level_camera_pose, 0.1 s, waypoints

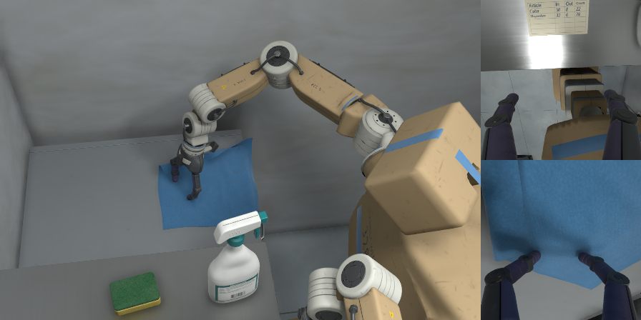R -115 1348 964, -21 97 -15, 59 0 -81, 57, tips 0 -39 146, 0 34 146. L 162 1075 402, 0 100 0, -14 0 99, 126, tips 0 75 146, 0 -74 147. Camera 2074, 2 78 62, 100 -3 0
R471837491479597485559500419057t500500500i500500500 L541769351500600500486500599126t500500500i500500500

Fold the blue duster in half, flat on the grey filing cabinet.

R471837492479597485559500420067t500497500i500508501 L540769350
